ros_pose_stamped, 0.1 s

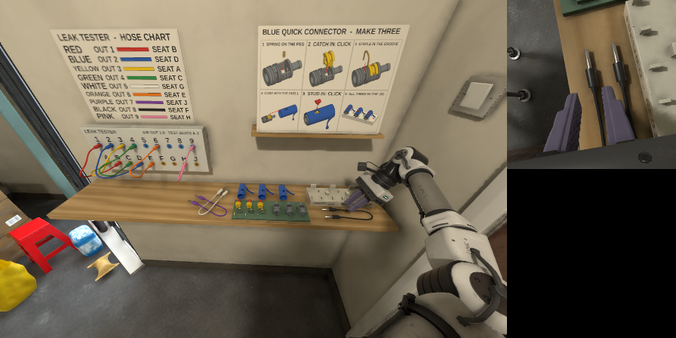R 686 -385 921, 5 50 -86, 99 -10 0, 23. Base. Camera 259 -5 1367, 84 -5 -54, -6 -100 0
pose: {position: {x: 0.6855, y: -0.3850, z: 0.9213}, orientation: {x: -0.716, y: -0.647, z: -0.196, w: 0.175}}
gripper: {position: 0.0231}
base: {forward: 0.0000, left: 0.0000, turn_left: 0.000}

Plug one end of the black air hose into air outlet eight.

pose: {position: {x: 0.6857, y: -0.3819, z: 0.9073}, orientation: {x: -0.717, y: -0.647, z: -0.193, w: 0.173}}
base: {forward: 0.0000, left: 0.0002, turn_left: 0.000}
